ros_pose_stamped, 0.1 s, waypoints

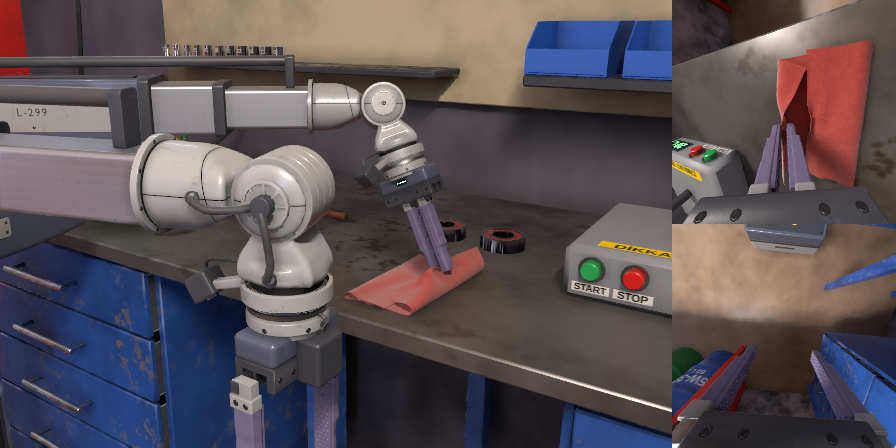R 729 37 920, 0 0 -100, 0 100 0, 80. L 631 491 943, 43 -2 -90, -90 2 -43, 8. Camera 1035 -325 1279, -56 78 -29, 81 58 -1
right_pose: {position: {x: 0.7293, y: 0.0366, z: 0.9201}, orientation: {x: 0.000, y: -1.000, z: 0.000, w: 0.000}}
right_gripper: {position: 0.0800}
left_pose: {position: {x: 0.6310, y: 0.4912, z: 0.9426}, orientation: {x: -0.680, y: 0.700, z: -0.158, w: 0.151}}
left_gripper: {position: 0.0078}

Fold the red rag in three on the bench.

right_pose: {position: {x: 0.7295, y: 0.0370, z: 0.9199}, orientation: {x: 0.000, y: -1.000, z: 0.000, w: 0.000}}
left_pose: {position: {x: 0.6138, y: 0.4927, z: 0.9454}, orientation: {x: -0.681, y: 0.700, z: -0.155, w: 0.149}}
left_gripper: {position: 0.0062}
